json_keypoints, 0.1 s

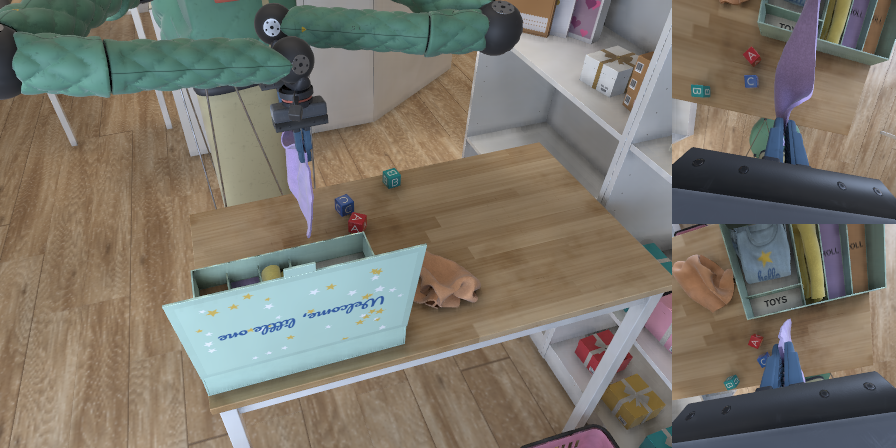R 599 -34 289, 17 -3 -99, -16 -99 0, 4. L 426 -6 289, 24 -4 -97, -15 -99 0, 4. Base. Camera 1492 -335 962, -67 28 -68, 42 91 -4
{"right": {"points": [579.0, -30.5, 407.1, 600.9, -21.9, 288.9, 597.2, -45.3, 288.8]}, "left": {"points": [397.6, -1.7, 405.6, 424.4, -18.1, 289.1, 428.2, 6.0, 289.1]}, "base": [0.0, 0.0, 0.000]}

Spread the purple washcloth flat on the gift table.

{"right": {"points": [579.0, -31.6, 403.0, 601.0, -22.1, 284.7, 597.1, -47.0, 284.7]}, "left": {"points": [397.3, -2.2, 401.5, 424.5, -16.5, 285.1, 427.5, 3.3, 285.1]}}
